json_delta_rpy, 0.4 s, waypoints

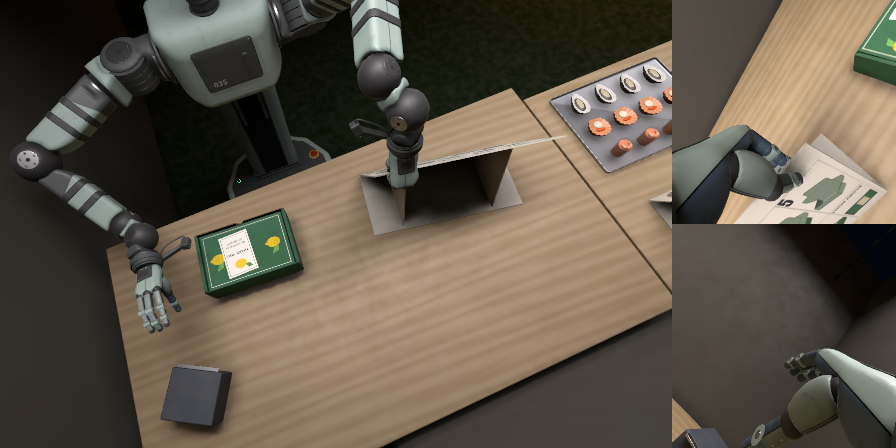R 634 -293 974, 88 8 -47, 47 5 88, 81, tips 13 -12 103, 18 91 104, 4 91 104, -11 92 102. L 532 248 1031, -46 7 -89, -88 13 46, 0, tips 13 -31 104, 17 -42 105, 3 -43 105, -10 -43 103. Base. Camera 863 42 1732, -36 7 -93, 35 93 -6

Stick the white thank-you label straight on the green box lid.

{"right": {"position": {"x": -0.3, "y": 0.2, "z": 0.2}, "thumb": {"thumb_x": 0.0, "thumb_y": -0.3, "thumb_z": 0.1}, "index": {"index_x": -0.1, "index_y": 0.2, "index_z": -0.1}, "middle": {"middle_x": 0.1, "middle_y": 0.2, "middle_z": 0.0}, "ring": {"ring_x": 0.1, "ring_y": 0.2, "ring_z": -0.1}}, "left": {"position": {"x": 1.0, "y": -9.9, "z": 0.6}, "grip": 0.01, "thumb": {"thumb_x": 1.3, "thumb_y": -11.9, "thumb_z": -4.1}, "index": {"index_x": 0.3, "index_y": 3.1, "index_z": -1.8}, "middle": {"middle_x": 0.2, "middle_y": 1.9, "middle_z": -1.0}, "ring": {"ring_x": 0.4, "ring_y": 2.2, "ring_z": -0.9}}, "base": {"forward": -0.1, "left": 0.0, "turn_left": 0.0}}
